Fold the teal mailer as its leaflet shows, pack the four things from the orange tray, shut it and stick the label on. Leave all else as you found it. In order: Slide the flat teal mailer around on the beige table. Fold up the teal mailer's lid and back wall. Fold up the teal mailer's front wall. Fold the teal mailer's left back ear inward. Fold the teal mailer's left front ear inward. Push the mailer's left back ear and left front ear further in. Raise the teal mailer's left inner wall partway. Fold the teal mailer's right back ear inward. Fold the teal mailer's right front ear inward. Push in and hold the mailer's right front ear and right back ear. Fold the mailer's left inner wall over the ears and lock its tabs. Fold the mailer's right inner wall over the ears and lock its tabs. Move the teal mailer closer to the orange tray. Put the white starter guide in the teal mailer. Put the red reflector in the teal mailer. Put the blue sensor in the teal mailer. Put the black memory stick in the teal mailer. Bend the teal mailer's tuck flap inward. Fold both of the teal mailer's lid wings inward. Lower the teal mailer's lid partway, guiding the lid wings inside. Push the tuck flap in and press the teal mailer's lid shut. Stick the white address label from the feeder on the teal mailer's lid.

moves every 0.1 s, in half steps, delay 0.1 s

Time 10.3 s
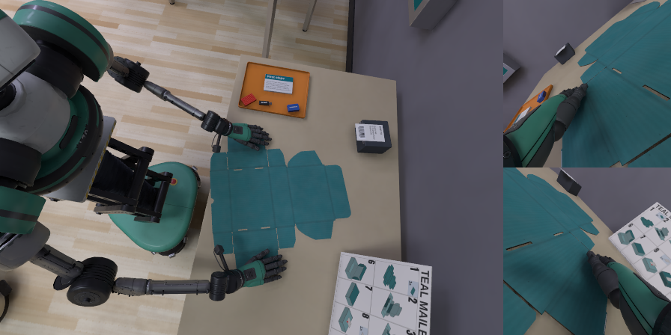C570 R515752241515599503596485522030t555604574i526643598m504655600r483645597l461621587e402686233 L510752365515599500401515498030t556396575i526357598m504345599r482355597l460378585e405696407

R394504512500518503500i502501497 L459506516500518503500i501499497m500503503
R394504512501518504500i502501497m500497504 L452506524500526503500m500503504
R396506513501518504500i502501497m500497503 L450504526500530503500i501499497m500504505
R396506513500516503500i501501497m500497504 L448504522500528503500i501499497
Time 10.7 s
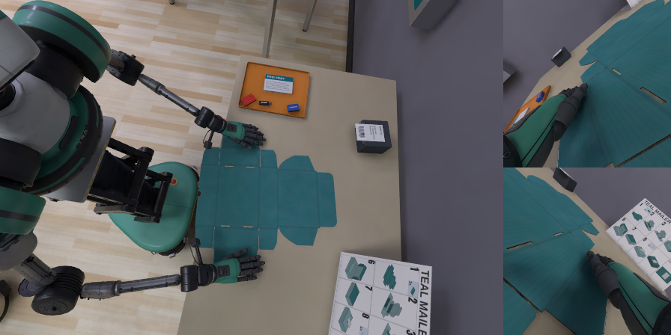C570 R495752244515599502598485510031t555604574i527643597m504655600r483645597l461622587e380690230 L503752368515599498402516511031t556396575i527356597m504344599r482355597l460378585e399691418

R398506516500516503500i500501496 L456504516500526503500i501500497r500500501
R406506515500516503500i500501495m500496504 L463504512501522504500
R425504511499512504500i500501496m500497503 L472504506500516506500i500499497m501505505
R446504507499508504500i499499500 L479504505499510504500i499500500m501505506
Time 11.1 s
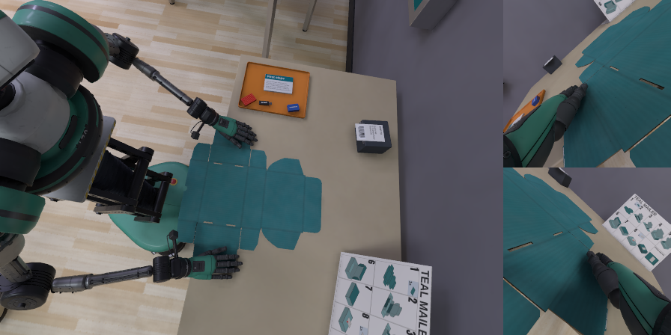C570 R476752247516599500599484500031t555604574i528644594m504655600r483645597l461622587e361691235 L495752371515599497405515527031t556396575i527357595m503345599r482354597l460378585e398684427

R472504503i499499503m500495505l500500499 L487504502500506503500i499502503m501506507r501500500
Ri499498504r500499501 Li499502504m502507508r501501501
R497504500500502503500m501494506 Li500503504
Rl500500499 Li500503504
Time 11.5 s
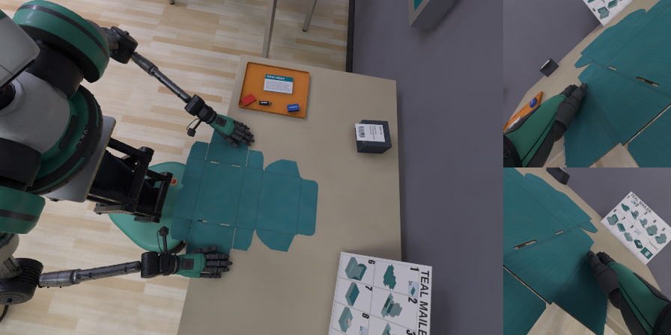C570 R471752248516599499599484498031t555604574i527644595m504655600r483646597l461620589e358690236 L494751372515599496406516530031t556396575i526356595m503345600r483355597l460378585e397683429

Ri500499502m500495506 Li500501502m502507507
Rm500496505r500499502 Li500501502m502507507
R499496499m500496506l499504495 L496490499
R501480499i499498503m500494507r499498502 L493462496501504504500i501500500
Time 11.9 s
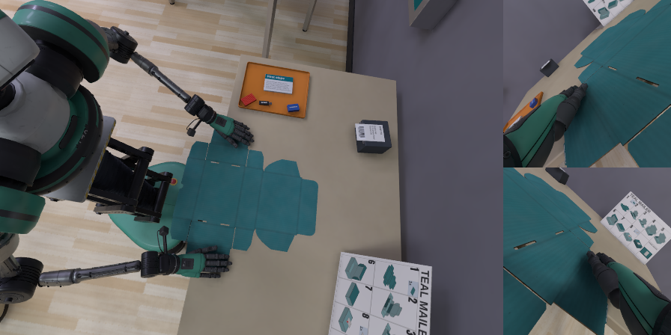C570 R471752248516599499599484497031t555604574i527644596m504654601r483646597l461618591e358690236 L493751372515599495406516530029t556396575i526356597m504347602r483355598l460378585e397683429

R514472494500496503500 L469450486501512504500i501501501m502506507
R534474488501486499500i499500500r500500499 L429462470500526503500m500499500
R552486481503478497500i500501499m500503496 L394486457500536503500i500501500m499495496
R563496475503472494500m500505495 L382496453499540501500i500500499m499495494
